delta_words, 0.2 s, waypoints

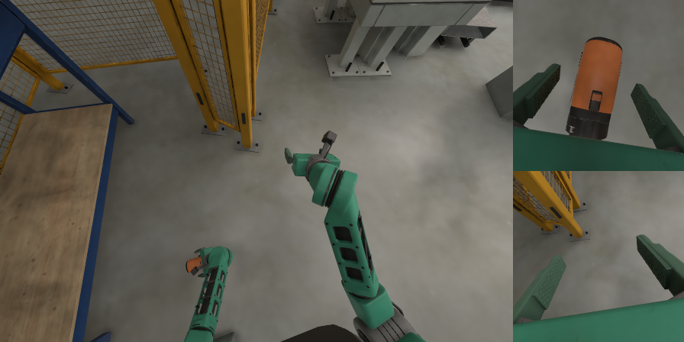R 157 501 261, 1 71 71, 100 1 -2, 104. L -301 1009 -126, -61 77 -19, -29 0 96, 104. Base. Camera 1223, 0 93 36, 100 0 0

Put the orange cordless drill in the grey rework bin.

R right 0 L left 5 down 20 near 2 tipaway 0 close 14
